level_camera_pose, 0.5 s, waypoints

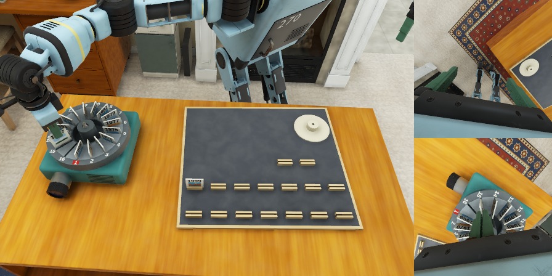R -406 660 519, 0 100 1, -65 -1 76, 2. L 605 534 802, 0 100 0, -83 0 -56, 110. Base. Camera 818, 0 80 60, 100 0 0
R399665380500600501435499576002 L651634450500600500417500444110 B500500500

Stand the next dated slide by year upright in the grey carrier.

R399666380500600501435499576000
